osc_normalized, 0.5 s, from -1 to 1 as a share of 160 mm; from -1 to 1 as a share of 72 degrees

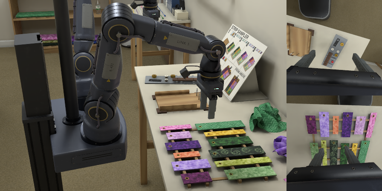R 394 -355 1045, -1 0 -100, 7 100 0, 60. L 420 339 1127, 0 0 -100, 0 100 0, 110. Base. Camera -131 -1337 1629, 26 86 -43, 95 -30 -1

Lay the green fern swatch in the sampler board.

[0.280, -0.062, -0.672, -0.001, 0.001, -0.066, -0.09, 0.000, 0.000, 0.000, 0.000, 0.000, 0.000, -1.00, -0.002, 0.001, 0.000]
